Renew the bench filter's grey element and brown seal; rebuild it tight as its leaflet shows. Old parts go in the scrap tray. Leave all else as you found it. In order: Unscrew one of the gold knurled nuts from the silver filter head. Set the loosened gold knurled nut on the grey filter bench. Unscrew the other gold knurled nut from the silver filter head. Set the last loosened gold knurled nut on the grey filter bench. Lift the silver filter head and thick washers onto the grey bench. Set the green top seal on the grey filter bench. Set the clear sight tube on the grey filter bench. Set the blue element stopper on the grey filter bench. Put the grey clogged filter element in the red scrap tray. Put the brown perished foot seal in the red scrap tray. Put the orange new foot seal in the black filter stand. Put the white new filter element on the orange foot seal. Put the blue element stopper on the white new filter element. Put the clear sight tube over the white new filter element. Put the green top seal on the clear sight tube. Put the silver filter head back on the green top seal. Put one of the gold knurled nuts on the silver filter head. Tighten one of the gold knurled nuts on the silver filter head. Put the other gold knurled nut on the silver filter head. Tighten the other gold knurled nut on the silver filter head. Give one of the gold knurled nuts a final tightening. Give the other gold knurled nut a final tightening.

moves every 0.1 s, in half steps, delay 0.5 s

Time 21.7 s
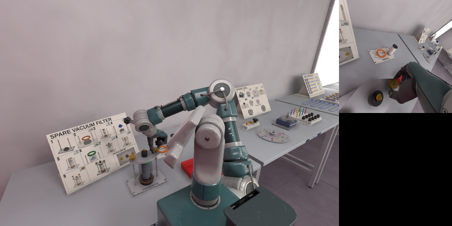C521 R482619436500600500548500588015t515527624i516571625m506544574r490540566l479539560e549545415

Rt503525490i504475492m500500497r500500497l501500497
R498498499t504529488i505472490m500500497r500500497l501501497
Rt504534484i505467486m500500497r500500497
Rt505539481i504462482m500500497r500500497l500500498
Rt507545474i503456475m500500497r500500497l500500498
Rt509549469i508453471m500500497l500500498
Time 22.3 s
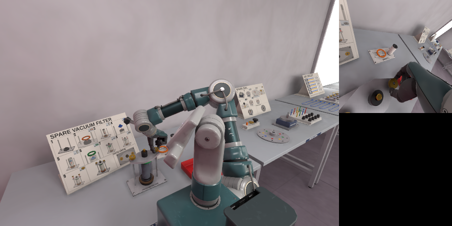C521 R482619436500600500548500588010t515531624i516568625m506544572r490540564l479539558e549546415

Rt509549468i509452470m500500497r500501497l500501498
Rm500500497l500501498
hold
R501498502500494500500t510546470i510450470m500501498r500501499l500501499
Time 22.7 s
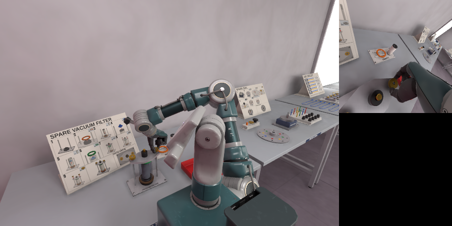C521 R482619436500600500549500587009t514531624i516568625m506544568r490540560l479539555e549546415

R501496502500488500500
R501496502502480499500
R501496502502474499500r499501499l500501499e523500502
R501496502501466502500
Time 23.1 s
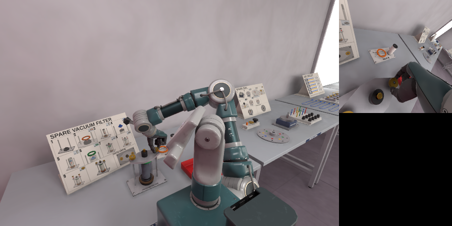C521 R482619435500600500548500588008t514534623i515570624m506544564r490540557l479540552e549546415

R501496502501458502500
R499496502501450502500
R497496503501440502500e558518521
R497498503501430502500t500545470r500501500
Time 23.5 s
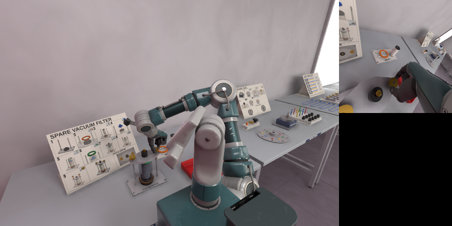C521 R482619435501600500539500592008t516534623i515570624m506545563r490541557l478541552e551546416

R498496501502422501500
R498496501502416501500t496544471i511449470e583552535
R496496501501414502500
R496496499501422502500t492543472
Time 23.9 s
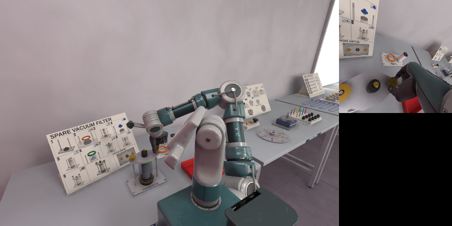C521 R483619435500600499508501600008t522534623i514570624m506545563r490542556l478542551e559548419

R496496499501436502500e552550522
R496496499501460502500t497543473i511447469
R496496501501480502500
hold
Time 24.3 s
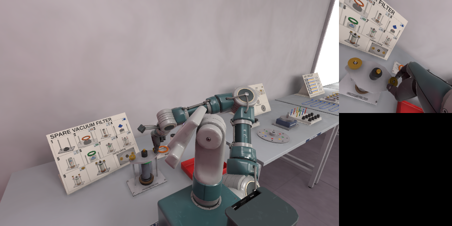C521 R484619436501600500454500589007t527536622i514570624m506545563r490543556l478542551e574555425

hold
R499500498500500500500
hold
hold
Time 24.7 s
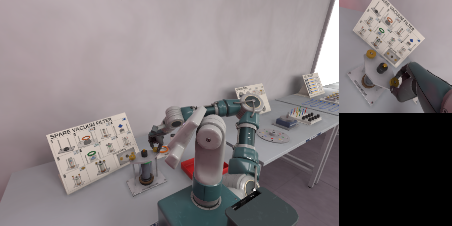C521 R484619436501600501424500565008t515535623i514572624m506545563r490543556l478542551e584565429

hold
R499500498
hold
Rt510543473
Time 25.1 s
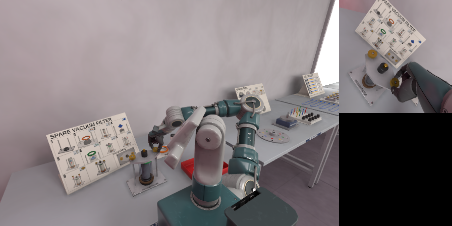C521 R483619436500600500423500563008t512536622i515572624m506545563r490543556l478542551e585565430

hold
Rt510542475i509448471
Rt504522491i503472491
Rt499500500i499500500
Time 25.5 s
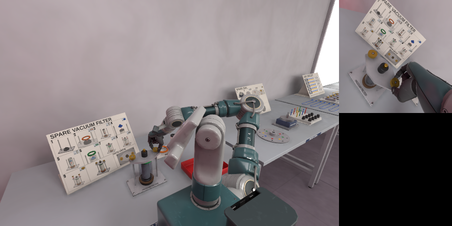C521 R483619436500600500423500563008t510536622i516572624m506545563r490543556l478542551e585565430

Rt500499500i500501500
Rt500500499i501503500
Rt500500499i501502500
Rt499498499i500503500
Rt502487501i500508501m500499505r500498503l500499501
Rt503485502i499509501m500500506r500498506l501498505
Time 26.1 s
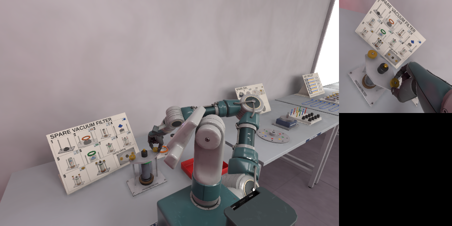C521 R483619436500600501423500563010t511534623i515572624m506545563r490543556l478542551e585565430

Rt504488502i500505501m500500507r500498506l500498504
R499498496i499500500m500500506r500500503l501498506
R504498493i500497500m500499505r500500502
R513498488t501499500i500496500r500500502l501499504
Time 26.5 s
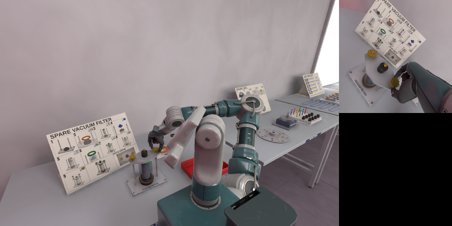C521 R484619436500600500423500563013t511532622i516576624m506545563r490543556l478542551e585565430

R516500475500498500500i500495500m500500502r500499503
R512498455i500495500r500500502
R517500449i500490500r500500502
R533500462i501483500
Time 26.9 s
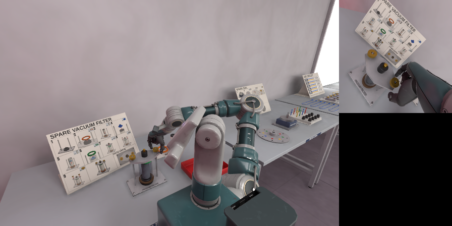C521 R483619436501600500423500563030t514518624i515583625m506544570r490540562l478540555e585565430

R540500495i500481500
R532500532i499487499e535524500
R506502548498502501500i500499500e514516504
R482500545i500504500
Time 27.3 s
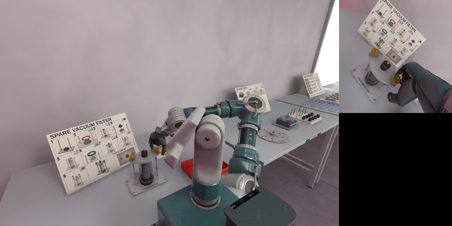C521 R486619432500600500422500563034t515517624i514589625m506544574r490540565l479539559e587565429

R467498522i500508501
R459500495i499512501
R469500465i500511501
R487498439
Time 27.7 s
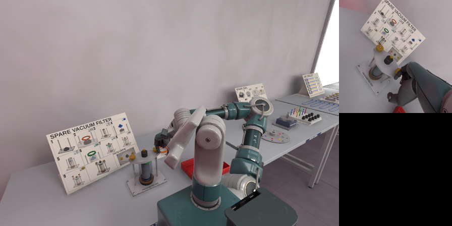C521 R492619430500600501422500563025t515517624i515571625m506544574r490540566l479539559e594568427

R512498440
R533500462i503489500e530502487
R539500497i501486500
R532500530i499487499
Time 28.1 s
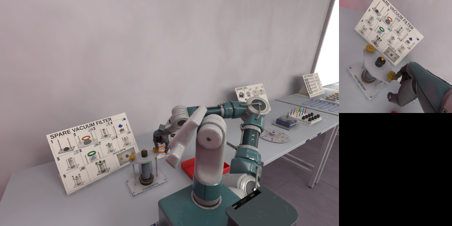C521 R488619437500600500423500564027t515517624i514575625m506544574r490540566l479539559e589568429

R510502551i499492499
R486502552i498500500
R467502528i497506501
R457502496i497511502
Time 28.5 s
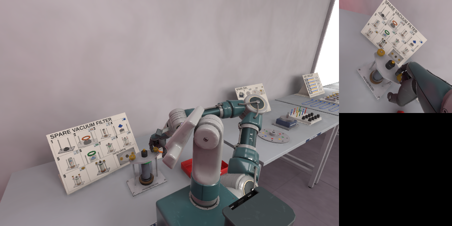C521 R488619427500600500422500563033t515517624i517587626m506544574r490540566l479539559e589565428

R469502463i498511501
R484500438i500508501e487478489
R510500439e510486485
R534500459i503489501
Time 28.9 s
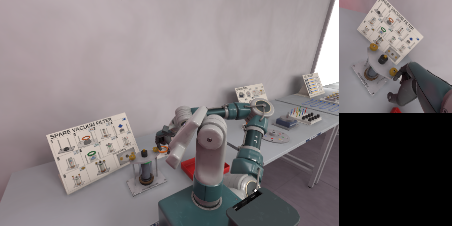C521 R492619435499600500422500563022t515517624i517565623m506544574r490540566l479539559e593569428

R542500494i501485500
R534500532i499485499
R510502551i498492499
R483502551
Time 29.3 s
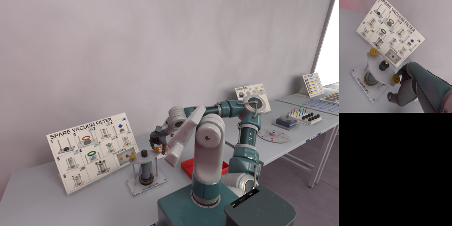C521 R485619432500600500423500564034t515517624i512588625m506544574r490540566l479539559e587565429

R466502526i499503500
R459500495i499508501
R469500463i499509501e472476496
R484498436i500507501e486476487
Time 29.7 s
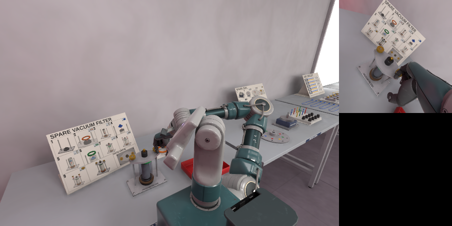C521 R492618429499600500422499562026t515517624i516572625m506544574r490540566l479539559e594568427

R509500437e509490487
R534500459i503488500
R543500496i501484500
R534500532i500487499
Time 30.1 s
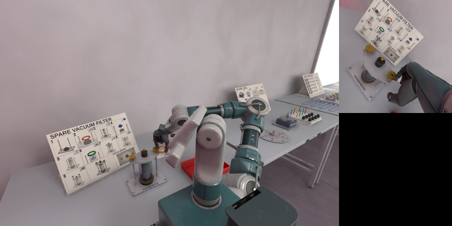C521 R489619437500600500423500564025t515517624i514571625m506544574r490540566l479539559e590568429

R508502550i499493499
R483502551i499500500
R466502526i498505501
R459502495i498510502e466480504
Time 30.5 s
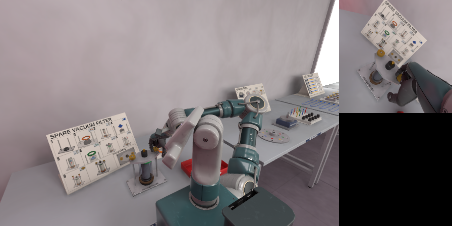C521 R487618427500600500422499563032t515517624i516585626m506544574r490540566l479539559e589565427

R471500463i499511501
R486498435i500508500
R509500437i502497500
R532500460i502488500
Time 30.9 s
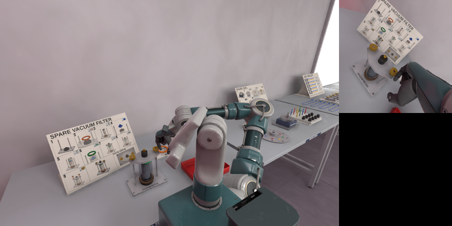C521 R492618435500600500422500563022t515517624i516565624m506544574r490540566l479539559e593569428

R541500499i501488500
R530500533i500493500
R505500546e514516504
R482502547i499502500e490504507
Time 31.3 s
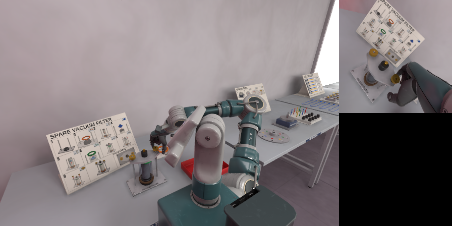C521 R485618432500600500423500564034t515517624i513588625m506544574r490540566l479539559e587565428

R467502524i499506500
R460500493i499508501
R472498462i500505500
R491498440i501500500
